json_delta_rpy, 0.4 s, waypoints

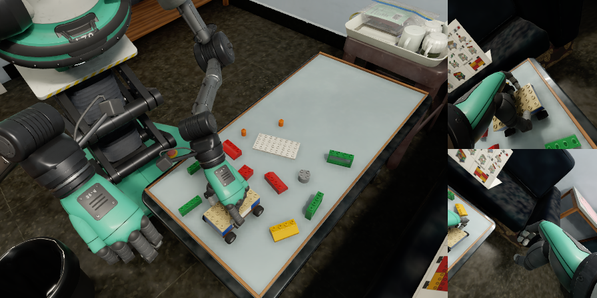R 573 -142 259, 0 0 -100, 98 17 0, 29, tips 15 25 124, 24 69 125, 6 69 125, -10 40 66, -22 39 60. L 539 39 63, -1 -14 -99, -100 -3 2, 37, tips 15 -10 111, 16 -80 110, 6 -45 63, -10 -43 56, -22 -42 51. Camera 837 -145 699, -54 38 -76, 65 76 -8

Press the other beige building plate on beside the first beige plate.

{"right": {"position": {"x": 1.7, "y": 0.1, "z": -0.8}, "rotation": {"roll": 0.0, "pitch": 0.1, "yaw": 0.0}, "thumb": {"thumb_x": 0.0, "thumb_y": -0.2, "thumb_z": 0.0}, "middle": {"middle_x": -0.1, "middle_y": -0.2, "middle_z": 0.2}, "ring": {"ring_x": 0.1, "ring_y": 0.1, "ring_z": -0.6}, "little": {"little_x": 0.1, "little_y": 0.1, "little_z": 0.0}}, "left": {"position": {"x": -3.6, "y": 2.4, "z": -18.7}, "rotation": {"roll": 3.6, "pitch": -3.4, "yaw": 0.2}, "grip": 0.23, "thumb": {"thumb_x": 0.8, "thumb_y": -20.8, "thumb_z": -1.7}, "index": {"index_x": 1.8, "index_y": 17.2, "index_z": -2.0}, "middle": {"middle_x": 0.0, "middle_y": 0.0, "middle_z": 1.0}, "ring": {"ring_x": -0.1, "ring_y": 0.1, "ring_z": 0.7}, "little": {"little_x": 0.3, "little_y": 0.0, "little_z": -0.1}}}
